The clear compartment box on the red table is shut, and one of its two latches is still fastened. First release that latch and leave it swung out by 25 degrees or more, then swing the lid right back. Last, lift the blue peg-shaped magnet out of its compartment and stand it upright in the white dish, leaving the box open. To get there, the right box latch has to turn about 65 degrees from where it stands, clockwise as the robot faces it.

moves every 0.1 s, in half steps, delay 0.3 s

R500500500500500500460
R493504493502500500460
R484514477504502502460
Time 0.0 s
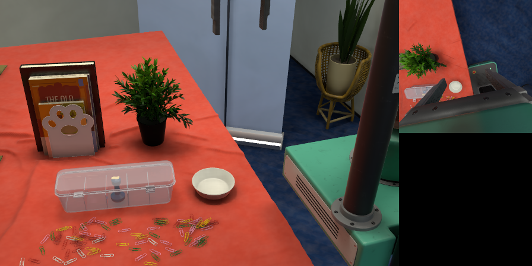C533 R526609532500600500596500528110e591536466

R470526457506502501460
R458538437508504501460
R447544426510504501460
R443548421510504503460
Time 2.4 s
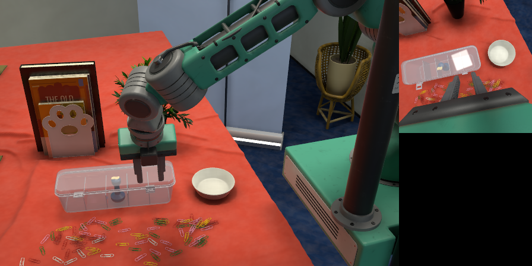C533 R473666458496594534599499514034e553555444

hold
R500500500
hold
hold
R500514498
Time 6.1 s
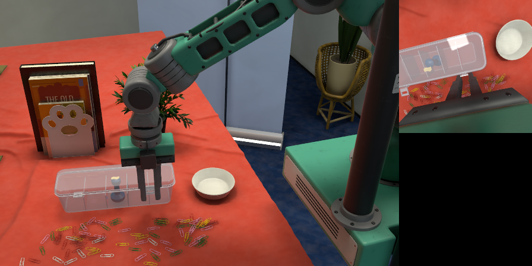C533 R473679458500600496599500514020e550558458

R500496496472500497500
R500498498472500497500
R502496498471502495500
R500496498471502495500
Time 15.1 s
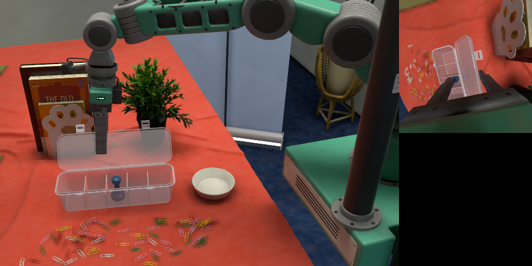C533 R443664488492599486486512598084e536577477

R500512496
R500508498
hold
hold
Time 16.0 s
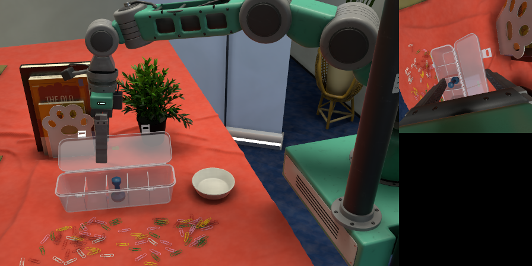C533 R443667487492598483486516598110e535580479

R500528504496500500500
R500528502496500498500
R500524500
R502522498498500500500
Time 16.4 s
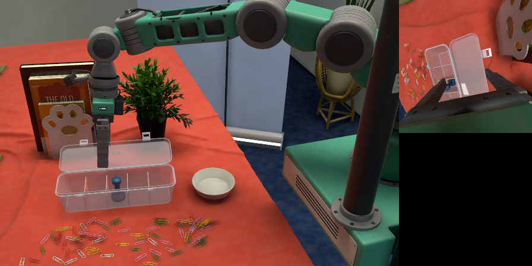C533 R443674489492598480486518597110e533585481

R502514500
R500510502498500500500
R498506504
R499502508
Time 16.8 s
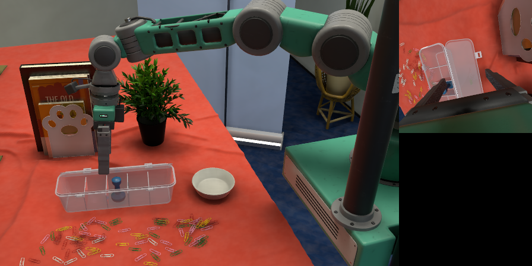C533 R443678489493597479486520597110e532588482

hold
hold
hold
R503480506504500500460
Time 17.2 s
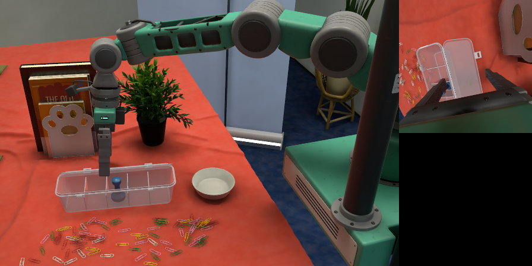C533 R442679490493597478486521597110e532589483

R505462508510500497460
R510450497516500495460
R516458478518500494500
R519468462518498494500
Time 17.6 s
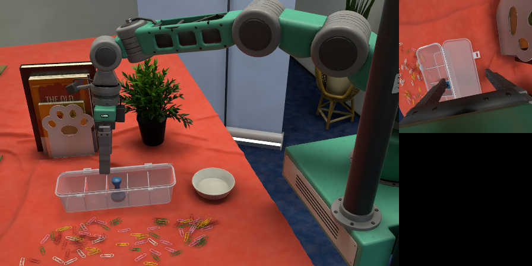C533 R443675491493598481486518597110e533586482

R522480452517498492460
R521490448517498492460
R521492448516500495460
R522494450512500497464
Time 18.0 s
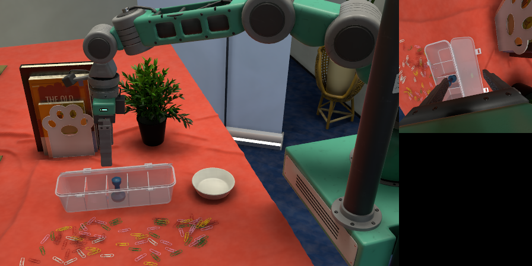C533 R446669485497600491486508599087e536577473

R518500456508500497500
R515504465
R512502473
R507500483
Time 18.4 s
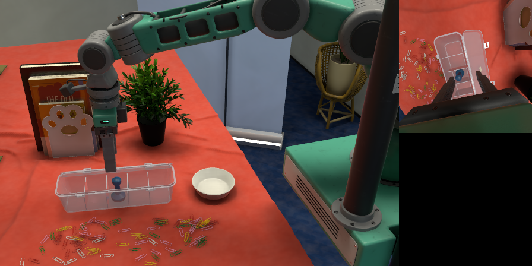C533 R450668475499600500486500599051e538571464

R505502490
hold
hold
hold
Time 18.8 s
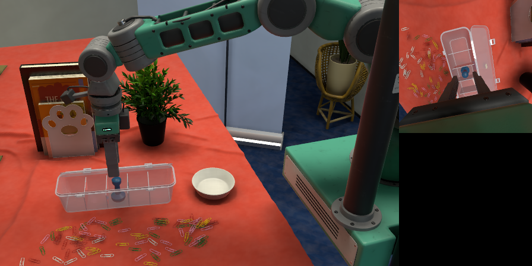C533 R452669471500600500486500599042e539570462

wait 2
R502514500
R502530502
R502542502
R500540502
R500538500
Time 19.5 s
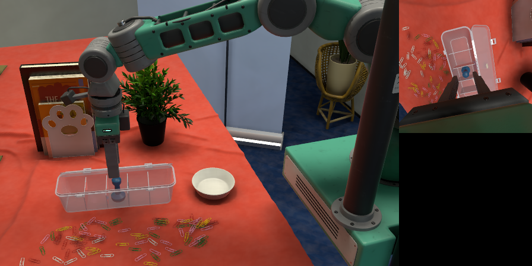C533 R452671471500600500486500599042e539571462

R500532500
R500520500
hold
hold
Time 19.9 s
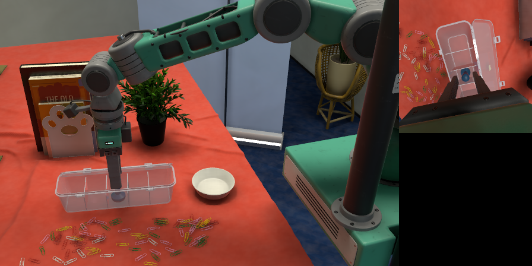C533 R452678471500600500486500599042e537574462

R500498500500500500460
R500500500500500500460
R500500500500500500460
hold
R500500500500500500467
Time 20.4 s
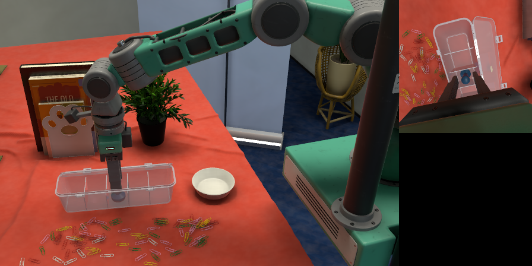C533 R452680471500600500486500599042e537574462

hold
hold
hold
hold
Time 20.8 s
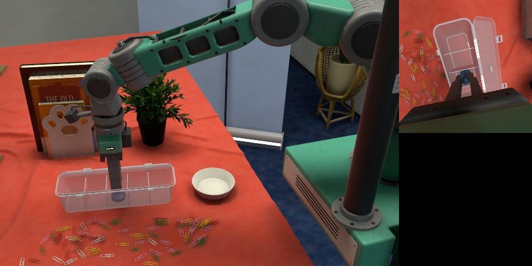C533 R452680471500600500486500599021e537574462

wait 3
R502480500
R502460500
R500436500
R500426500
R500420500
R508422501
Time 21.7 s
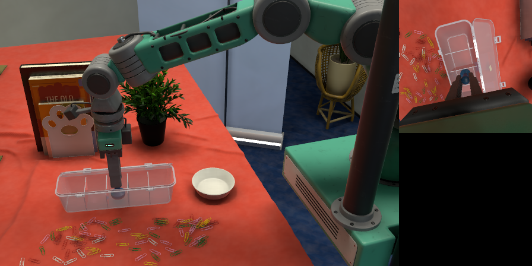C533 R452675471500600500486500599021e539571462

R535438505
R565454510
R594476514
R608494516
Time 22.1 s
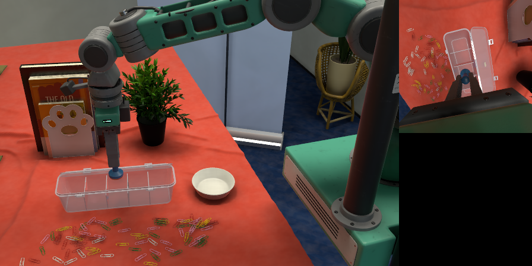C533 R453660471500600500486500599021e544564462

R614506518
R616508518
R616506518
R614508516
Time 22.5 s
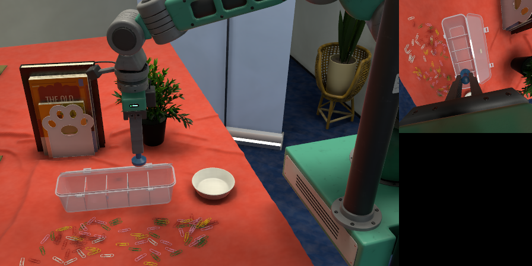C533 R472656474499600500486500599021e560551462

R610510516
R602516515
R579534513
R553552509
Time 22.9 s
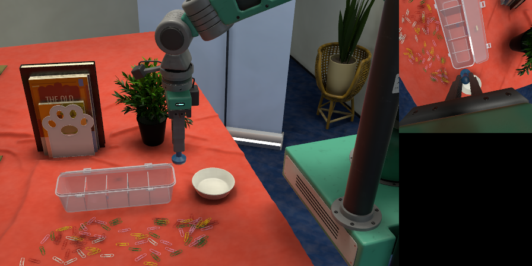C533 R497657477499600500486500599021e577544461

R526554504
R510542501
R502522500
hold
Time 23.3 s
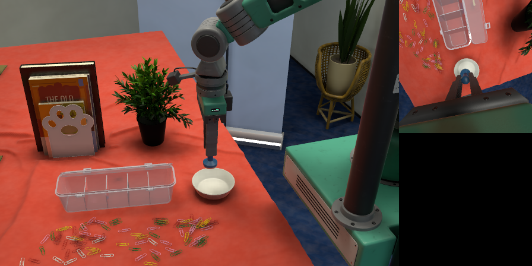C533 R508665479500600500486500599021e582543461

hold
R500500500
hold
R500508502
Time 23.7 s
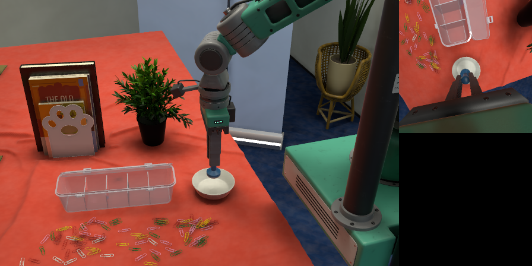C533 R509669479500600500486500599021e580544461

R502522504
R502534504
R502538502
R500532502
R500526500
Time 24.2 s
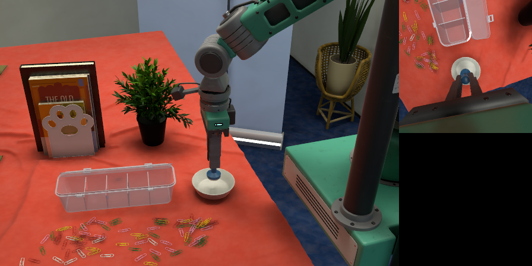C533 R509673480500600500486500599021e578545462

R500518500
R502514500
R500508500
hold
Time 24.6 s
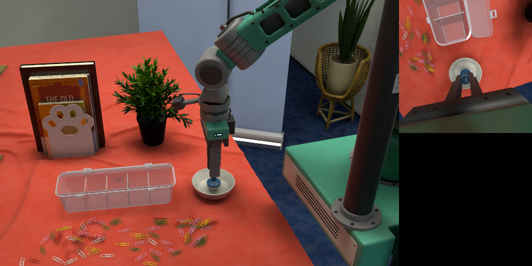C533 R509678480500600500486500599021e575547462

hold
R502500500
hold
hold
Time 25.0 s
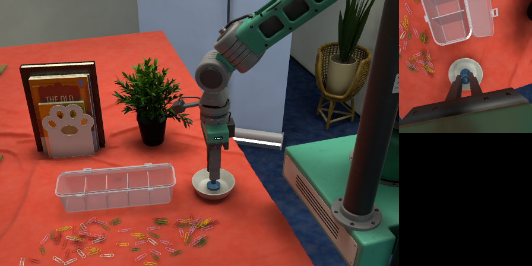C533 R509679480500600500486500599021e574547463

hold
R500500500500500500515
R500500500500500500512
hold
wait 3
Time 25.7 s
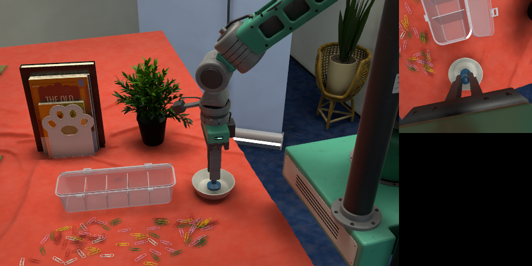C533 R509679480500600500486500599024e575547463

R500490500500500500515
R500474500
R500452500
R500430500
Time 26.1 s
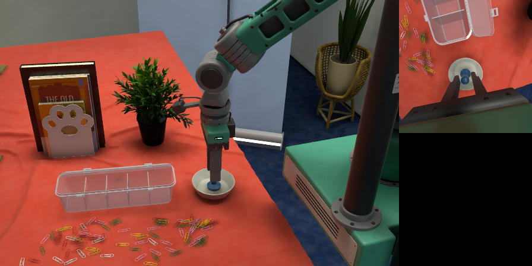C533 R509679480500600500486500599033e575547463

R498416500
R500412500
R500426500
R500446500
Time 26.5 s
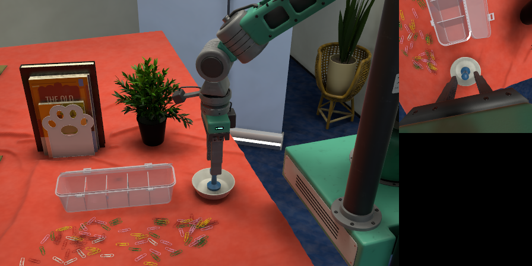C533 R509669480499600500486500599048e582543461

R502470500
R500484500
hold
hold
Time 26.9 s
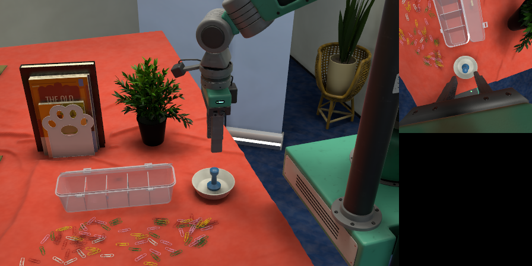C533 R509656480500600500486500599048e588541459

hold
hold
hold
hold
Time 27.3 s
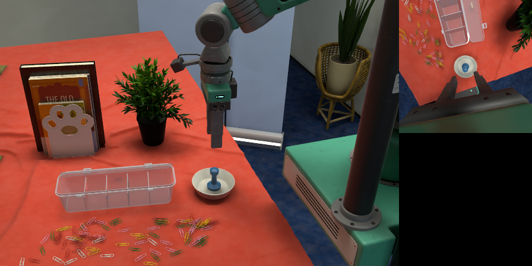C533 R509654480500600500486500599048e588541459

hold
hold
hold
hold
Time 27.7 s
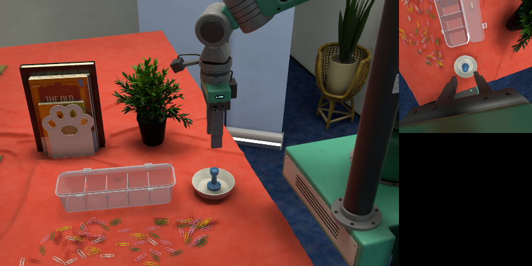C533 R509654480500600500486500599048e588541459

hold
hold
hold
hold
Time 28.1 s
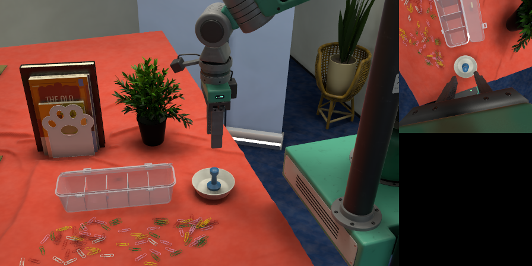C533 R509654480500600500486500599048e588541459

done
